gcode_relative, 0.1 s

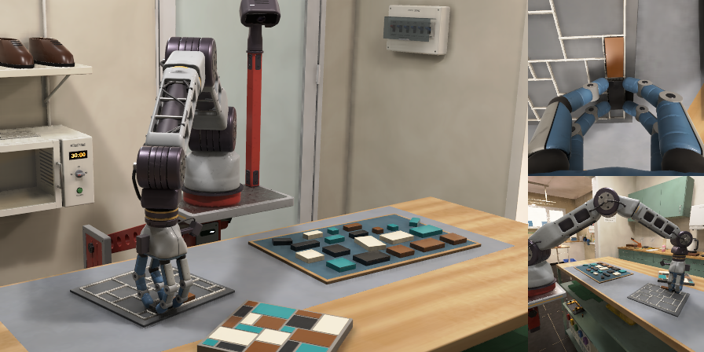R 828 -464 27, 0 0 -100, 98 17 0, 17, tips 18 -17 146, 18 17 146, -18 17 146, -18 -16 146. Camera 1945 -1087 570, -77 59 -23, 60 80 2

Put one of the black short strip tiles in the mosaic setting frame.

G91 G1 X0.0 Y0.0 Z0.0 A0.0 B0.0 C0.0 S19.4
M100 (index) 0.0 1.1 0.5
M100 (middle) 0.0 1.1 0.4
M100 (ring) 0.0 -0.9 0.4
